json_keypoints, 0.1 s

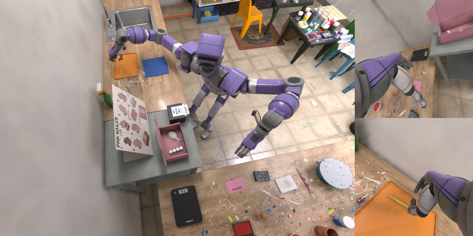R 390 -668 98, -1 1 -100, 83 -55 -1, 11, tips 17 28 106, 17 65 108, 6 43 74, -10 40 66. L 340 455 168, 0 0 -100, -100 0 0, 96, tips 15 12 123, 21 -106 124, 4 -106 125, -13 -107 122. Base. Camera 776 397 1065, -31 -33 -89, -69 73 -3
{"right": {"points": [391.1, -669.3, 218.3, 377.2, -660.0, 98.5, 402.7, -676.8, 98.1], "thumb": [17.1, 28.5, 106.0], "index": [17.5, 64.8, 107.9], "middle": [6.1, 43.4, 74.4], "ring": [-10.2, 39.8, 66.0]}, "left": {"points": [340.2, 455.4, 287.8, 282.0, 455.2, 167.9, 398.0, 455.3, 167.7], "thumb": [15.0, 12.0, 123.1], "index": [21.1, -105.6, 124.2], "middle": [4.0, -106.2, 125.3], "ring": [-12.6, -106.9, 121.5]}, "base": [0.0, 0.0, 0.000]}

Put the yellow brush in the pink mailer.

{"right": {"points": [391.4, -676.1, 215.0, 378.7, -667.2, 95.1, 403.7, -684.4, 95.0], "thumb": [17.2, 28.4, 106.0], "index": [17.3, 64.9, 108.2], "middle": [6.1, 43.8, 74.3], "ring": [-10.3, 39.7, 66.0]}, "left": {"points": [340.0, 455.7, 287.9, 281.8, 455.5, 168.0, 397.8, 455.6, 167.8]}}
